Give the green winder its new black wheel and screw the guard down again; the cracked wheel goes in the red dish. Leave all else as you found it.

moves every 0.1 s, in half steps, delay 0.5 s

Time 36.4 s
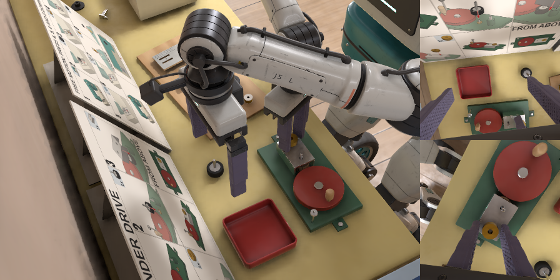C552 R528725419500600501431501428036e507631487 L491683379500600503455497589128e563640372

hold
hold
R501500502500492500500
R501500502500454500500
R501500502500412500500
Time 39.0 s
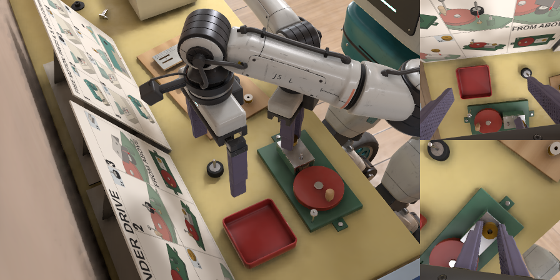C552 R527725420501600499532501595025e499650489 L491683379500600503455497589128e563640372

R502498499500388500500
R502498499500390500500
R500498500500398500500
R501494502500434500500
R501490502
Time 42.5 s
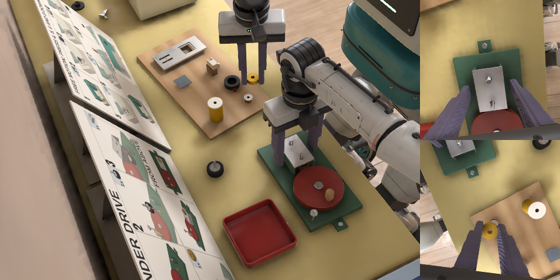C552 R509715455501600500400501503025e489651528 L528728416503600500591497542068e576663355

L500502500500500500490
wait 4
L500490500
L500478500
L501466502
L500460500
L489448493
L473444484
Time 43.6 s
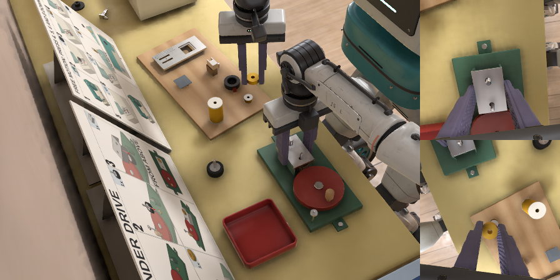C552 R509715455501600500400501503025e489651528 L528729416504600500591497541047e576663355

L450456473
L429476462e480482517
L417498455
L417520455
L437546464
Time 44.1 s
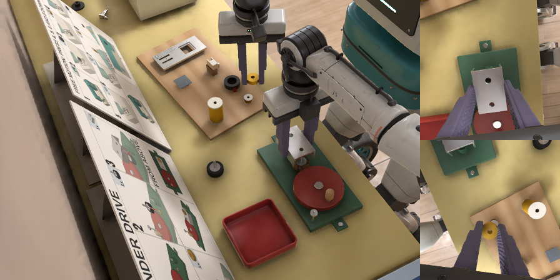C552 R509715455501600501400501503025e489651528 L527718415503600500591497541047e575658356

L461560475
L481554488
L493536497
L498518501
hold
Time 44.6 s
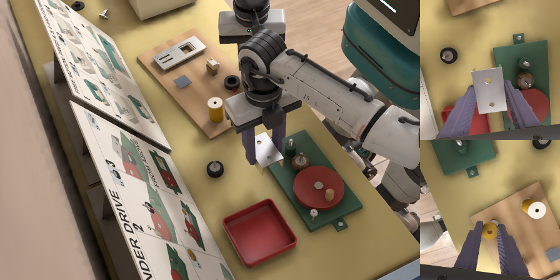C552 R509715455501600501400500503025e489651528 L508716405505600501591495541047e569658361

hold
hold
L503510501
L503518501
L500524500
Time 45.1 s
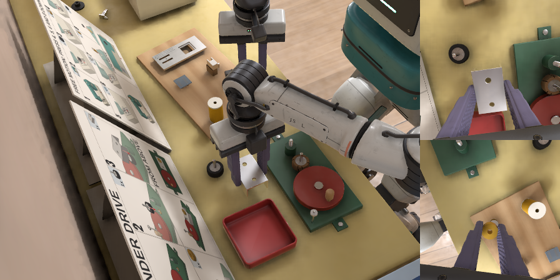C552 R509715455501600500400501503025e489651528 L504726403503600500591497541047e568662361

L500522500
L500516500
L499510498500500500515
hold
L500502500
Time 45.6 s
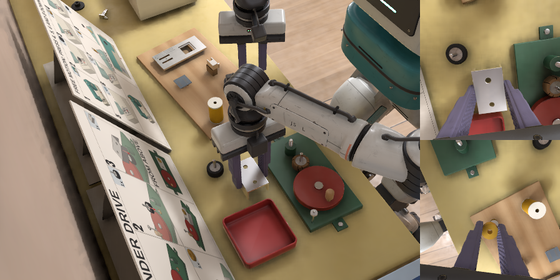C552 R509715455501600500400501503025e489651528 L504729403504600500591497541047e569664361

hold
hold
hold
hold
hold
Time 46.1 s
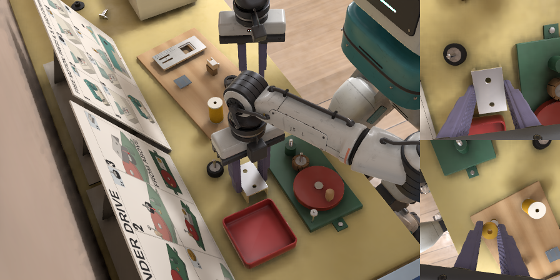C552 R509715455501600500400501503025e489651528 L504732402504600500591497541061e569665361

L500486500
L500468500500500500491e499478498
L507444503e502464499
L518428505
L547436515
L577456525
L595486530
L593512531
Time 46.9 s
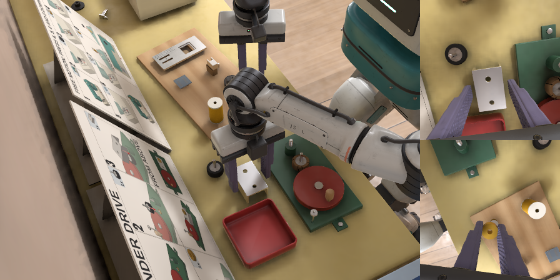C552 R509715455501600501400501503025e489651528 L504727403504600500591497541062e569661361

L574544524
L550564516e521526484
L526560507
L509542504
L503524501
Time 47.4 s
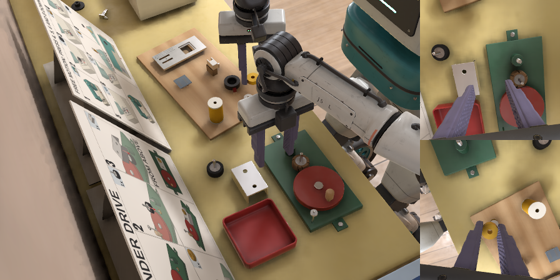C552 R509715455501600500400501503025e489651528 L522716408502600500591498541053e578658354

L502512499500500500460
L500506500500500500460
L500502500500500500460
L500500500500500500460
L500500500500500500490
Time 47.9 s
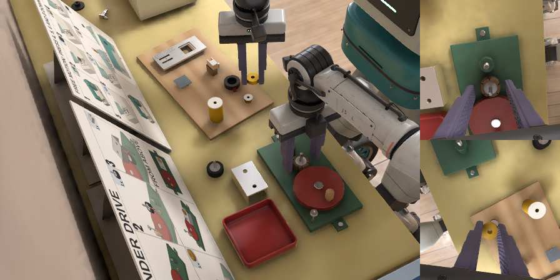C552 R509715455501600500400501503025e489651528 L531729411503600500591497541053e580664352

L500500500500500500490
L500500500500500500490
hold
hold
hold
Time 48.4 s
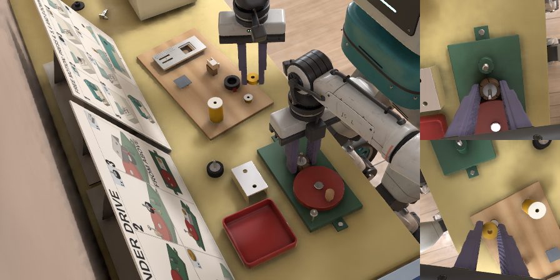C552 R509715455501600500400501503025e489651528 L531730411503600500591497541034e581664352

hold
L500488500
L502472499
L499456498
L495448492
L479444466
L463448438
L450466418
L444486408e513490494
L440498405
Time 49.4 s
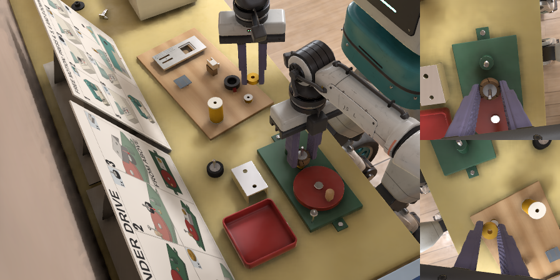C552 R509715455501600500400501503025e489651528 L531722410503600500591497542034e581660352

L440504405
L446520416
L455532429
L472536456
L487534482
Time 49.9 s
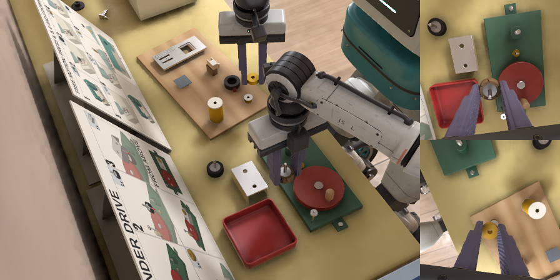C552 R509715455501600501400501503025e489652528 L517714389504600501591496541034e583657351

L495522496
hold
hold
hold
hold
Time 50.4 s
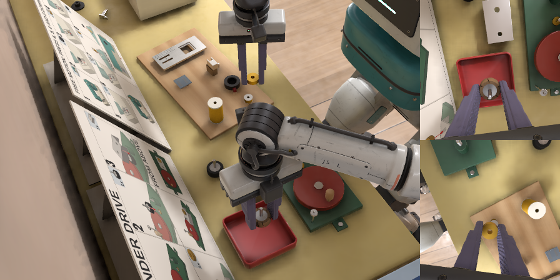C552 R509715455501600500400501503025e490652528 L508721373504600500591496542034e581661352

L500512500
L500524500
L501534502
L501540502e502510499
L501536502
L498526501
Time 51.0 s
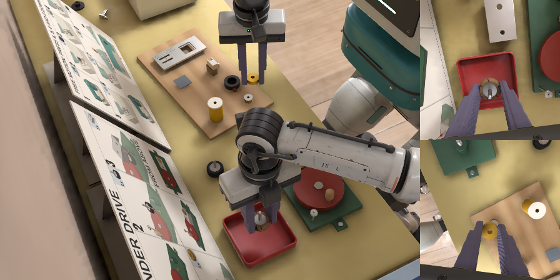C552 R509715455501600500400501503025e489652528 L508722373503600500591497541034e581661352

L500518500
L498508501500500500514
hold
hold
hold
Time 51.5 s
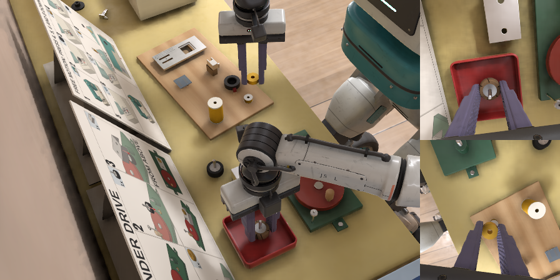C552 R509715455501600501400501503025e489651528 L508731374504600500591497541034e581664352

hold
hold
L500500500
hold
hold
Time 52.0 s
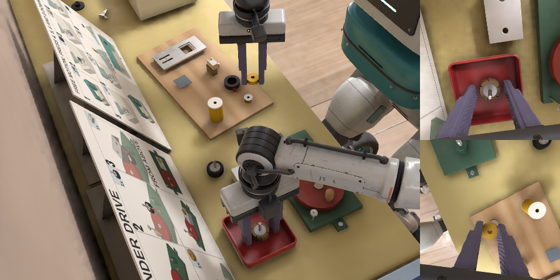C552 R509715455501600500400501503025e489651528 L508733374504600500591497541048e581665352

hold
L500488500
L501470502500500500507
L497444507
L494426516
L477430543
L466450569
L455476586e443478545
L450492589
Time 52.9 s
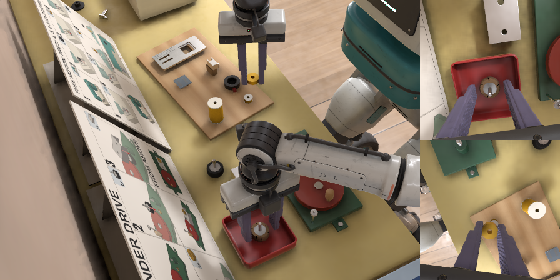C552 R509715455501600501400501503025e489651528 L508727374503600500591497541052e581663352

L448500590
L450502589
L453510582
L458518572
L472524546
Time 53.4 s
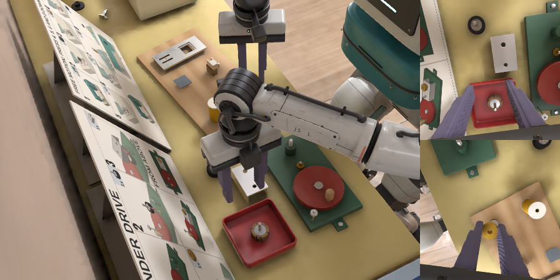C552 R509715455501600501400501503025e489651528 L498715392504600500591497541055e568657362

L488526519
L498518504
hold
L500500500
hold
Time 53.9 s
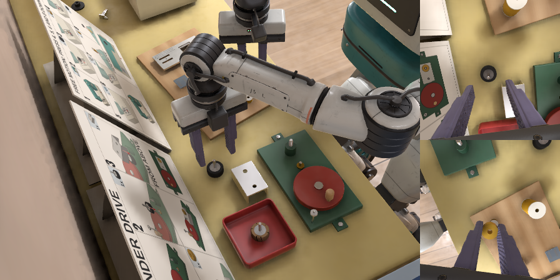C552 R509715455501600501400501503025e489651528 L487718412504600500591496541055e556658376

L500502500
L500510500
L502522499
L502538499e502512496
L501546497
L501540497
L500530500
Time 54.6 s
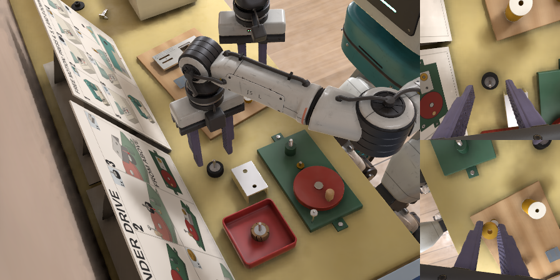C552 R509715455501600500400501503025e489651528 L486721413503600500591497541055e554660378

L498518501
L498512501500500500460
L500506500500500500460
L500504500500500500460
L500502500500500500460
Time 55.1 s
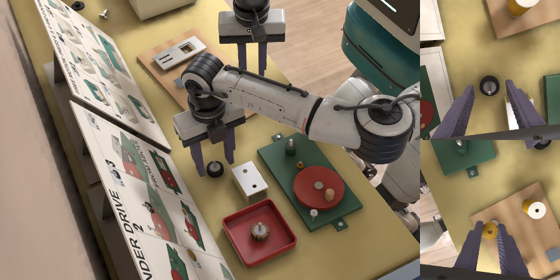C552 R509715455501600500400501503025e489651528 L486731412504600500591497541055e555664378

L500502500500500500490
L500502500500500500490
L500502500500500500490
hold
hold
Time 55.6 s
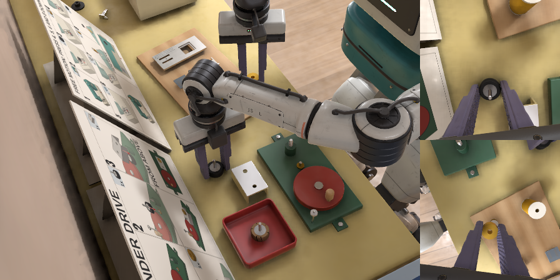C552 R509715455501600500400501503025e489651528 L486734412504600500591497541035e555666378

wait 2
L500488500
L500468500
L504438500
L514420500
L545424500e525460468
L578444500e545470443
L599470496e554484435
L606490495
L608502495
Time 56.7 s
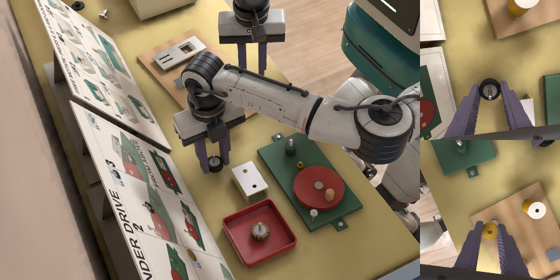C552 R509715455501600500400501503025e489651528 L487724412503600500591497541035e555660377

L608504495
L600520498
L585536500
L553540502
L522534501
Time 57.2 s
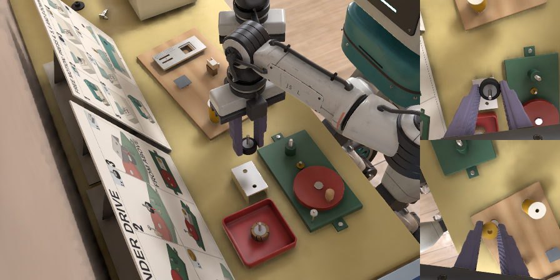C552 R509715455501600500400501503025e489651528 L510714412502600500591498541035e570656360

L506528501
L503520501
L503510501
hold
L500500500
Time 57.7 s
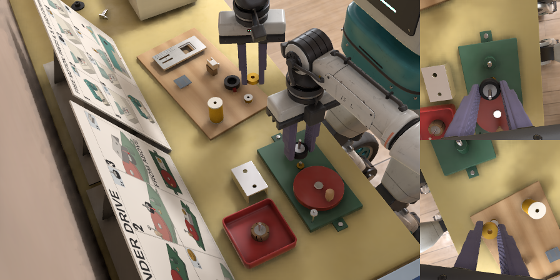C552 R509715455501600500400501503025e489651528 L530721411503600500591497541035e580661353

hold
hold
L500506500
L500514500e502500499
L500518500
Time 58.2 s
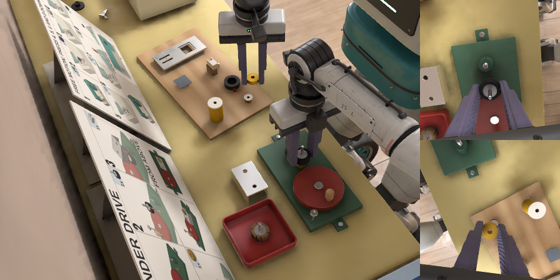C552 R509715455501600500400501503025e489651528 L531724411504600500591497541035e580663353

L500518500
L500518500
L500518500
L500512500
L500504500
hold
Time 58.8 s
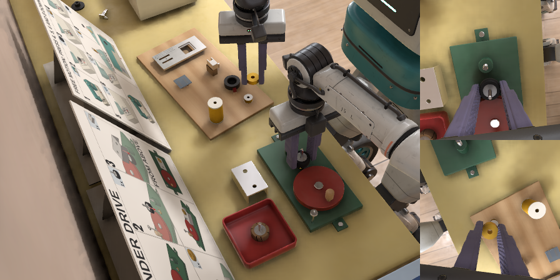C552 R509715455501600500400501503025e489651528 L531728411504600500591497542035e580663352

hold
L500502500500500500514
L500500500500500500513
hold
hold
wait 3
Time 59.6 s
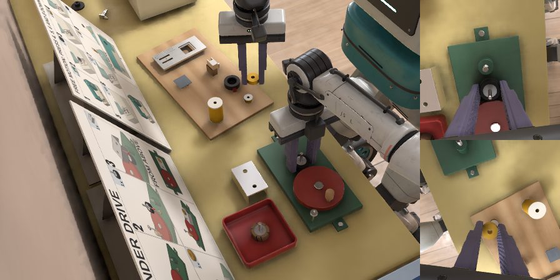C552 R509715455501600500400501503025e489651528 L531730411504600500591497541035e580664352

L498484501
L494466499500500500520
L480444494
L458430486
L428446479
L406476472
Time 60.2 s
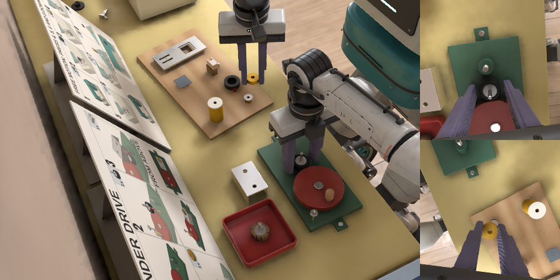C552 R509715455501600500400501503025e489651528 L531730411504600500591497541048e580664352

L404506468e462498529
L416528473e464504530
L446538482
L474536493
L492520498
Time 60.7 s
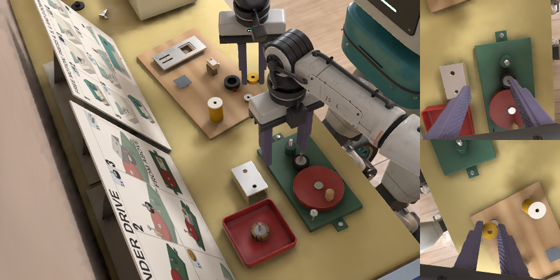C552 R509715455501600501400500503025e489651528 L519716408504600500591496541068e576658355

hold
hold
L500502500
hold
hold
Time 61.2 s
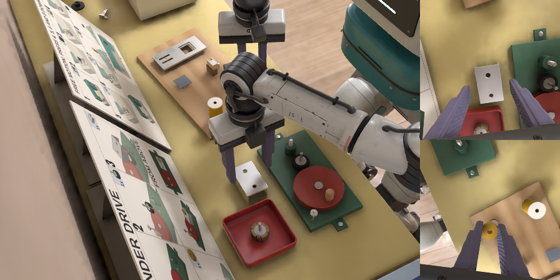C552 R509715455501600500400501503025e489651528 L504723403504600500591496541068e568661362

L502514499
L501530497
L501536497
L501532497
L502524499
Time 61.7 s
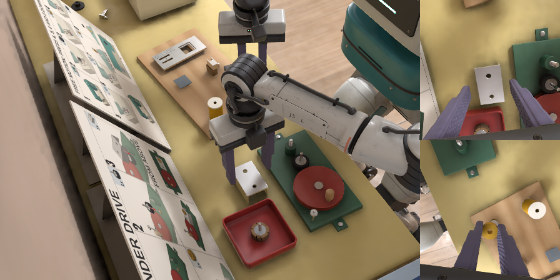C552 R509715455501600500400501503025e489651528 L504723403504600500591497541068e568661362

L502514499500500500460
L500508500500500500460
L500504500500500500460
hold
L500500500500500500460
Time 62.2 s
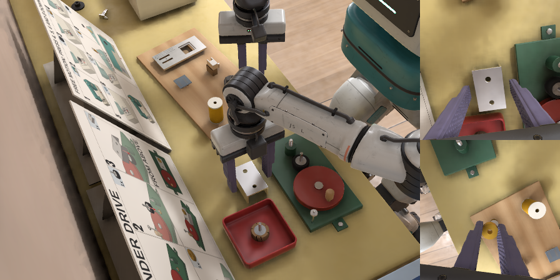C552 R509715455501600500400501503025e489651528 L504730403504600500591496541068e568664361

L500500500500500500490
L500500500500500500490
L500500500500500500490
hold
hold
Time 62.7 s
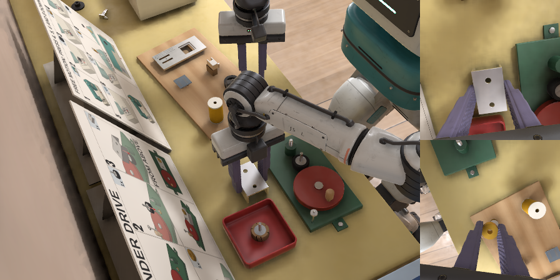C552 R509715455501600500400501503025e489651528 L504732402504600500591497541047e569665361

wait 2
L500488500
L501472502
L502446503
L507430507
L531428518e508458495
L556440533
L574464543
L584488546
L580514544
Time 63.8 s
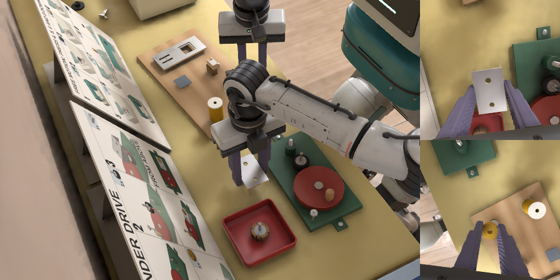C552 R509715455501600501400501503025e489651528 L505722403503600500591497542047e569661361

L564532538
L538536523
L515530509
L504524502
L500518500
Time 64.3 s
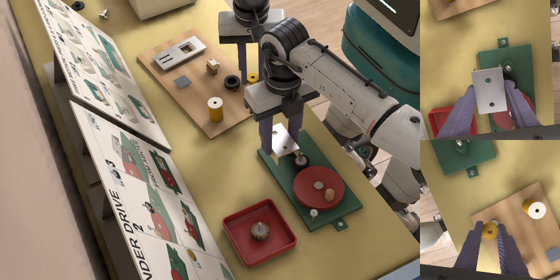C552 R509715455501600500400501503025e489651528 L524714414503600500591498541047e574657357

L499510498
hold
L500500500
hold
hold
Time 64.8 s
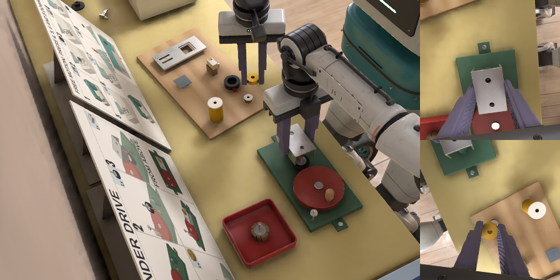C552 R509715455501600500400501503025e489651528 L529722417504600500591496541047e575661356

hold
L499504498
L500510496
L500516496500498500500
L501518497
L500518500
L500518500
L500516500
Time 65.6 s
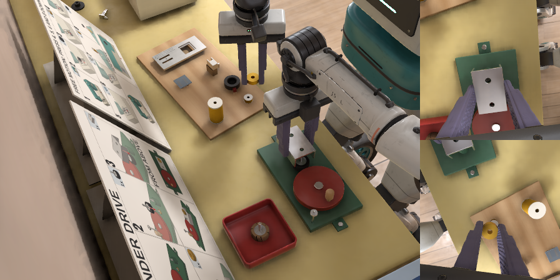C552 R509715455501600500400501503025e489651528 L529723417504600500591496541047e575662356

L499514498
L500508500
hold
hold
L500500500500500500515
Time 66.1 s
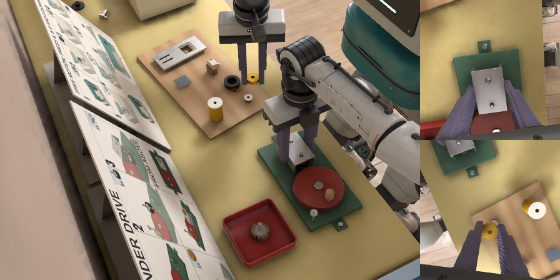C552 R509715455501600500400501503025e489651528 L529728416504600500591496542047e575664356

hold
hold
hold
hold
hold
L500486500e501486497
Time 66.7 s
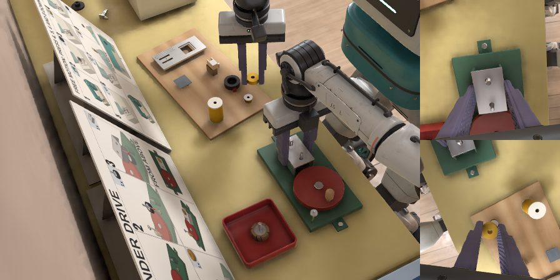C552 R509715455501600500400501503025e489651528 L528729416504600500591497542047e575665355

R501500497 L499472498
R508500486500498500500 L501450487
R516502469500494500500 L503438467
R528498444500490500500 L506448439
R539498423500488500500 L510468415
R545498407500486500500 L511486401
